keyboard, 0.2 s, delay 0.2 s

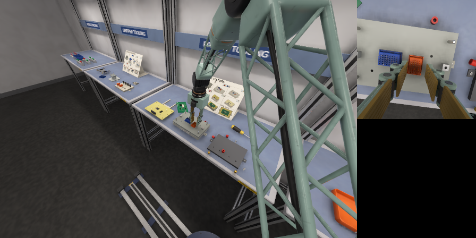R 128 637 662, 0 100 1, 75 1 -66, 42. Camera 1590, 0 68 73, 100 0 0

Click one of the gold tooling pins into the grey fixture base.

> d17 r2 s44 e1
